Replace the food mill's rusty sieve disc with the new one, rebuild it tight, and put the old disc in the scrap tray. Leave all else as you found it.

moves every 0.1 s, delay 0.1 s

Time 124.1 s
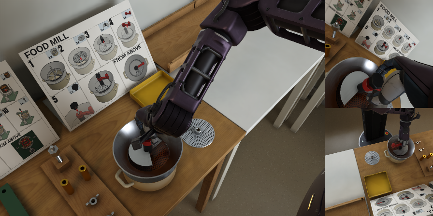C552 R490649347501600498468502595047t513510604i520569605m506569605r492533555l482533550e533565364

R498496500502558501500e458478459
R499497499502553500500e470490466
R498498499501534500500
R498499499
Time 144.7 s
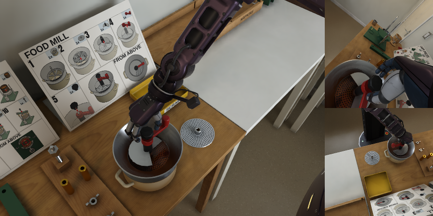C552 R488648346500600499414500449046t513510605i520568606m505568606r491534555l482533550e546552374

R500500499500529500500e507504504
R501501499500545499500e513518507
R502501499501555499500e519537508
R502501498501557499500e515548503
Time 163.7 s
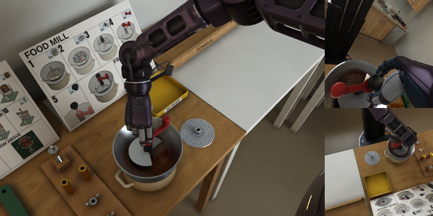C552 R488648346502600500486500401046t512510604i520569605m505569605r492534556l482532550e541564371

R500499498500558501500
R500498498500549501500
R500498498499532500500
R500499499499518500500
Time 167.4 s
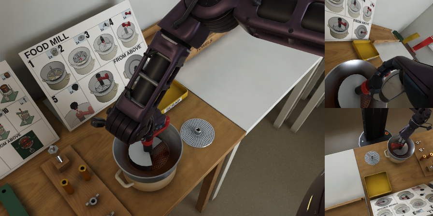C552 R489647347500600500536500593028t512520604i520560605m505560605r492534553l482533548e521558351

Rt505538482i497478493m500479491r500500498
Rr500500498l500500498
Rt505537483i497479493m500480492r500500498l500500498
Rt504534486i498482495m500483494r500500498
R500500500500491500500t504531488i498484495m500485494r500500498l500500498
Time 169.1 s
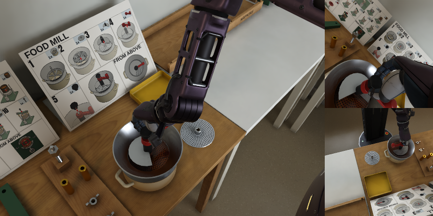C552 R489647347500600500419500559028t513519604i520559605m505559605r491536547l482535543e532549364

R501499500500462500500
R501499500500461500500
R501499500499462500500e541520526
R500499499499462500500e548533526
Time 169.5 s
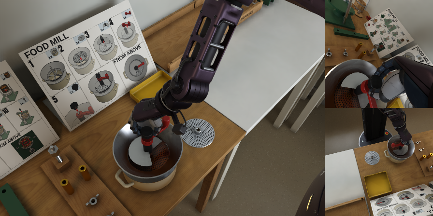C552 R488647347501600500400501504028t513519604i520559605m506559605r491536547l482535543e545551374

R501499499499462501500
R501499499499468502500
R500498499500479501500
R500498499500487500500
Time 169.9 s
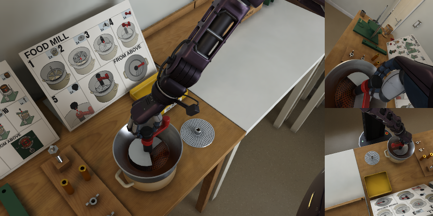C552 R488647347500600499409500459028t513520604i520560605m506560605r491536547l482535543e548552376

R500498499500490500500
R499498499499491500500
R500498499500491500500e496499498
R500498499500491500500e501504501
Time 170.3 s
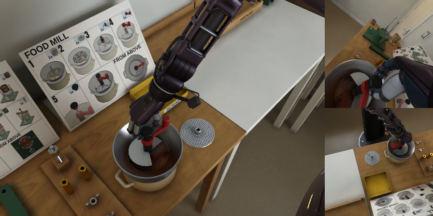C552 R488647347500600499415499447028t513520604i520560605m506560605r491536547l482535543e545550374

R501498499501489499500
R501498499501481499500
R500498499500471500500
R500498498500464501500t501526491i498484496
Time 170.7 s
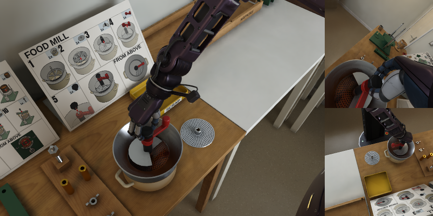C552 R488647346501600499429500430028t513520604i520560605m506560605r491536547l482535543e544552373

R500498498500462501500
R500498498500462500500
R500498499500462500500
R500498499500462500500t501525492i498486496m499487495e496533494
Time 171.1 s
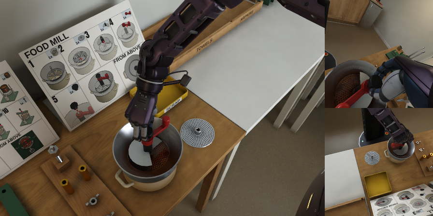C552 R488647346501600499473499404027t512520604i520560606m506560605r491536547l482535543e538557369

R500498498500462500500e495534492
R501498500501463499500t501525492i498488496m500489496
R500498498501463500500t501522493
R500498498500474500500t502522493
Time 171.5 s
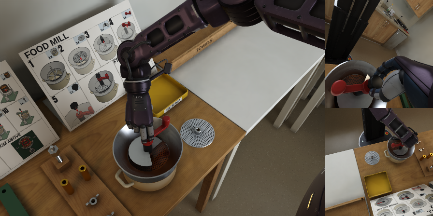C552 R489647346501600499525499403028t511520604i520560605m505560605r491536547l482535543e533567364

hold
Rt502524492
R501498499501500500500
Rt503525492i498486496m499487495
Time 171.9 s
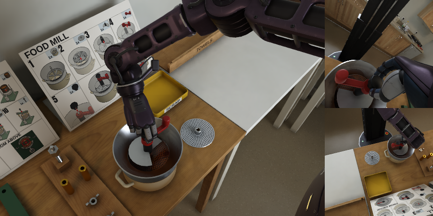C552 R489647346501600499540499409028t511520604i520559605m506560605r491536547l482535543e531568362

hold
R500498499500500500500t502516496i499491498m500492497
R500500499t500503500i500499500m501499500
Rt500498500i500502500m501502500
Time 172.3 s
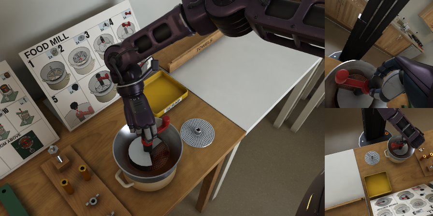C552 R489647346501600500541499409028t511519604i521560605m505560605r491536547l482535543e531567362

Rt500496500i500504500m500504500
Rt500492500i499507500m500507500r500499501l500500501
R501501498t501491500i499509500m500510500
Rt501494500i499505500m500505500r500498505l500498504
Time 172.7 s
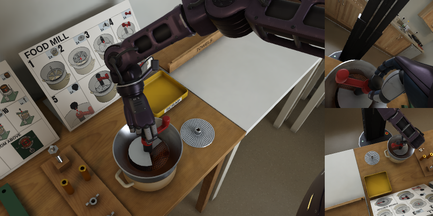C552 R489647346501600500541499409044t511512605i520567606m506568606r491535548l481535543e531568362

Rt501498500i500501500m500501500r500499504l501497504
R500499498l501499504
Rr500500502l501500503
hold
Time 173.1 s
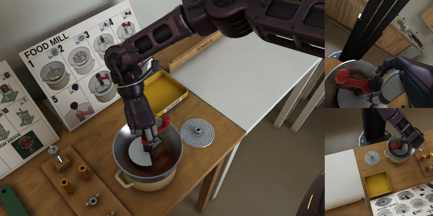C552 R489647346501600500541499409047t512509605i520569606m506569606r491534552l482533548e531568362

Rr500500502
R500499498r500500502l500500501
Rl500500501
Rr500500502
R500499498
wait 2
Re504505502
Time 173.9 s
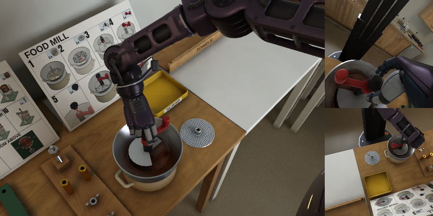C552 R489647345501600500541499409047t512509605i520569606m506569606r491534556l482533550e531568361

hold
Re506510503
R501500499500516500500
R501500499501537500500
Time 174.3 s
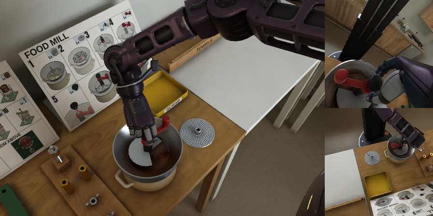C552 R489647345501600500539499408047t512509605i520569606m506569606r491534556l482533550e532570362

R501499499500552500500
R501499499500557500500
R500499499500558500500
R500499498500557501500
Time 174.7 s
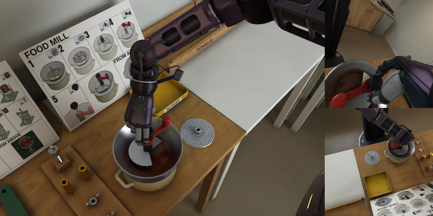C552 R488647346502600500472500404047t512509605i520569606m506569606r492534556l482533550e545568372

R500498498500545501500
R500498498499528501500
R500499498500515501500
R500500498500510500500
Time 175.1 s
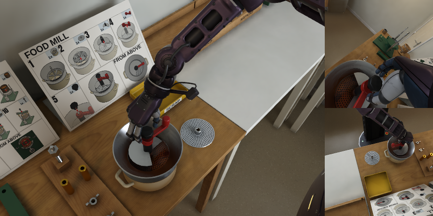C552 R488647346500600499426500433047t512509605i520569606m506569606r492534556l482533550e551558377

R500500499500510500500
R500500499500510500500
R500500498500510500500
R500499498500510500500
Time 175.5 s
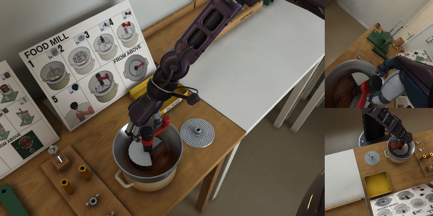C552 R488647346500600499417500444047t512509605i520569606m506569606r492534556l482533550e548554375

R500499499500510500500
R500499499500510500500e493490496
R500499499500511500500e500497500
R500500499501522500500e505503503
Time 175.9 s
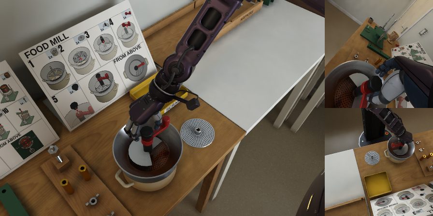C552 R488647346500600498411499455047t512509605i520569606m506569606r492534556l482533550e545550374

R500500498501539500500e511513507
R502502498501552499500e518529509
R502500498500556499500e521547507
R502500499500557499500
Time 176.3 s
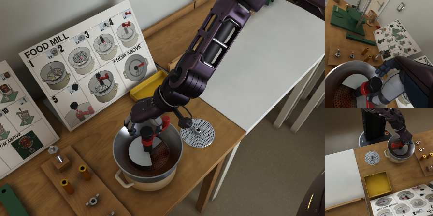C552 R488647347499600499401500516047t512509605i520569606m506569606r492534556l482533550e551560377

R502500500500558499500e490536489
R500500499501558500500e471518481
R498500497501558501500e454497473
R498500497501558501500e442476464
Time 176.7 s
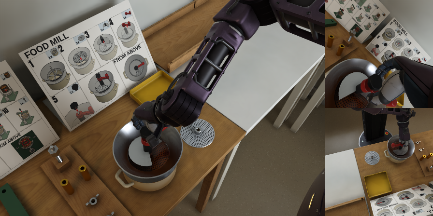C552 R489648347501600499442501581047t512509605i520569606m506569606r492534556l482533550e542568370

R498499499502558501500e442467458
R498498500502558500500e451473457
R498497500502558500500e463484461
R498497499501545501500e477491472
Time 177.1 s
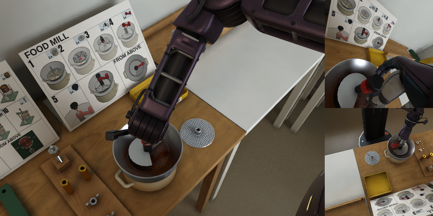C552 R490648347501600500516500599047t512509605i520569606m506569606r492534556l482533550e523559355

R498498498501524501500
R499499499
hold
hold
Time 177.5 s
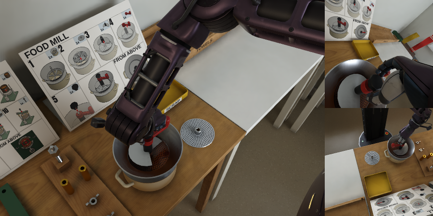C552 R490647347500600501536499593047t512509605i520569606m506569606r492534556l482533550e521558351

hold
hold
hold
R500500500
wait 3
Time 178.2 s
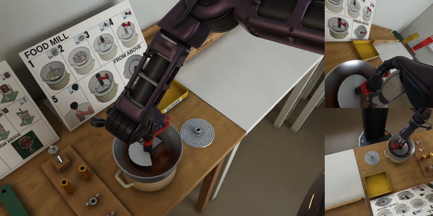C552 R490647347500600501536499593047t512509605i520569606m506569606r492534556l482533550e521558351

Rt500507500i500493500m500492500
Rt500512500i500488500m500487500
Rt500511500i500489500m500488500
Rt500504500
Rt501510498i499495499m500495498r500500499
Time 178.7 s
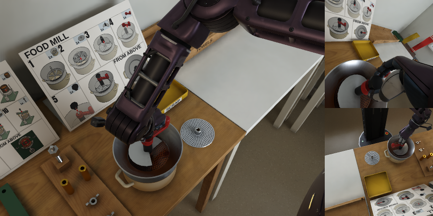C552 R490647347500600501536499593031t512517605i520560606m506560606r492534556l482533550e521558351

Rt503526491i498488496m499488494r500500497l500500498
Rt504538483i497482493m499482491
Rt504536485i498483494m499483492l501500498
Rt504537484i498480493m499481492r500500498l501501498
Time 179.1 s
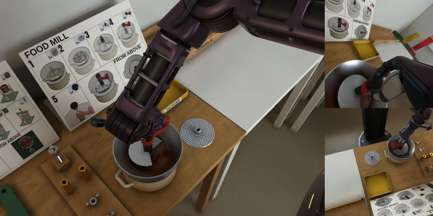C552 R489647347500600501536499593027t512519604i520558605m505559605r492534553l482533548e521558351

Rr500500498
Rt504533487i497482495m500482493r500500498l500500498
Rt503529490i497485496m500485495r500500498l500500498
Rt502525492i498487496m500487495r500500498
Rt502522494i498488497m500488496r500500498l500500498
R501499499t502519495i498490497m500490496r500501498
Rt501517496m500491497l500501499
Rt501516496i499491498r500501499l500501499
Rt501520495i499490498m499490497r500501499
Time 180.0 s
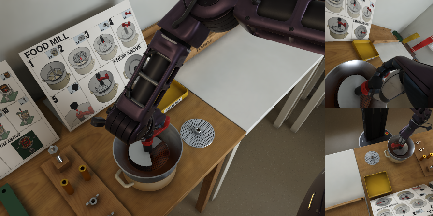C552 R490647347500600501536499593028t512518605i520558606m505559606r492535548l482535543e521558351

R501499498t502526491i499487496m499487495
Rt503530489i498485495m499485494
R501499498500491500500t503529490
R501499499500477500500t503529489
R501498499500466500500
R501498499500462500500t502528491
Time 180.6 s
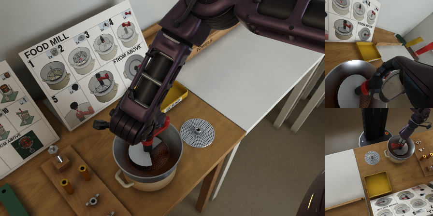C552 R489647347500600501517499599027t513518604i520558605m505558605r492536547l482535543e522555353

R501498499499462500500t501526491i498486496m500487495
R502498499499462500500t501525492i498487496
R502498499500462500500t500523493i498488497m500489496
R502498499500462500500t500522494
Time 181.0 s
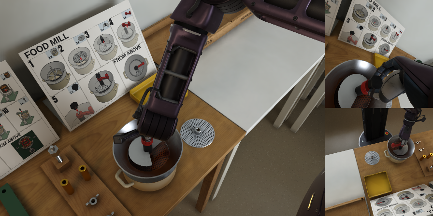C552 R489647347500600500471500596028t513518604i520558605m505558605r492536547l482535543e524552356

R501498498500463500500t499521494i499489497m500490496
R501498498500462500500t499520494
R501498498500462500500
R502498499499462500500t499522494i498488497m500488496
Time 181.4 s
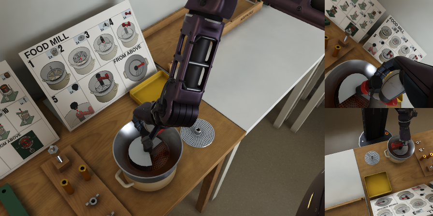C552 R489647347500600500428500569028t513518604i520559606m505559606r492536547l482535543e530549362

R502498499499462500500t500527491i498485496m500486495
R502498499499461500500t501528490i498484495m500485494
R501497500500462501500
R501497500500462501500t502527491e540519525
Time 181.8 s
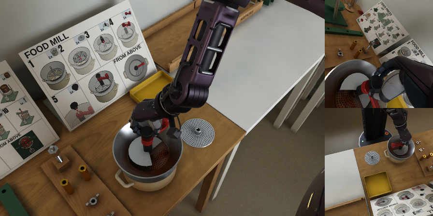C552 R488647347500600499401500517027t511519604i520558606m505559606r492536547l482535543e541548371

R500499500500462500500t502526491i498486496e548533526
R500499500499462500500
R500498500499468501500t502524493i498487497m500486495
R499498500499479501500t503523493m500487495
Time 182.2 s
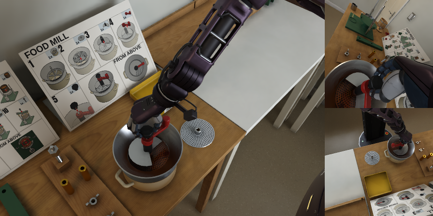C552 R488647347500600499406500466027t511519604i521558605m505559606r492536547l482535543e549553376

R499499499500487500500t503522493
R500499499500490500500t503521494i498489497m499488496
R499499499500490500500t503520495m499489496e494497497
R500499499500490500500t502519495
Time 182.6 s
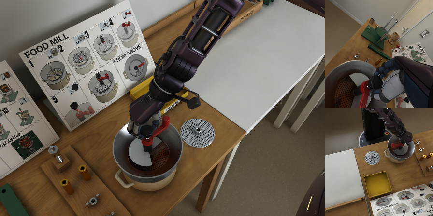C552 R488646346500600499414499449028t511518604i520558606m505559606r492536547l482535543e546550374

R501500500500489499500i498490497
R501500499500486499500t502521494i498489497e500503500
R500500499500477500500t503526492i498487496m500487495
R500500499500468500500t503530490i498484495m500485494
